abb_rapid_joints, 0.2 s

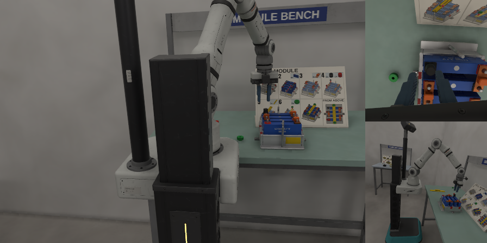R joints 26 29 104 0 47 -34, 528 -230 168, 0 0 -100, 14 -99 0, 30. Torso joints 573. Base. Camera -898 -154 532, 93 20 -31, 19 -98 -6
MoveAbsJ [26.2,28.6,104.5,0.1,46.7,-34.5], vmax, fine, tool0;
g_MoveTo 29.9;
Set_torso [573.0];
Set_base [0.0,0.0,0.0];

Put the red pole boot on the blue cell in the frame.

MoveAbsJ [21.7,29.9,104.1,0.1,45.9,-30.0], vmax, fine, tool0;
g_MoveTo 41.9;
Set_base [0.1,0.0,0.0];
